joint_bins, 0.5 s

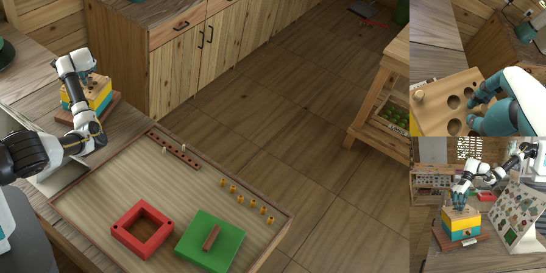R joints 30 41 79 27 -72 14, 544 -556 164, 5 -5 -100, 92 -38 6, 8, tips 15 33 124, 24 54 125, 7 59 125, -10 43 56, -22 42 51. Torso joints 459. Base. Camera -770 -88 1288, 52 -46 -72, -58 -81 10

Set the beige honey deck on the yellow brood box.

128 128 128 128 128 128 85 128 119 128 128 142 128 128 138 128 128 127 132 127 128 130 128 128 128 128
